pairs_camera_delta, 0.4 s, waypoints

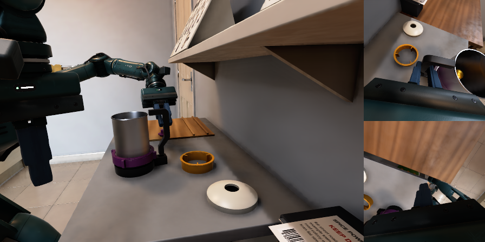R -176 65 258, 4 97 24, -72 19 -66, 0. L -51 2 634, 26 83 -49, -95 12 -30, 17. Base. Camera 286, -4 -97 -25

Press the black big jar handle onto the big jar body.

L: position x=+1 y=+10 z=+2 rotation rx=+0.0 ry=+0.3 rz=-0.3 grip=-17
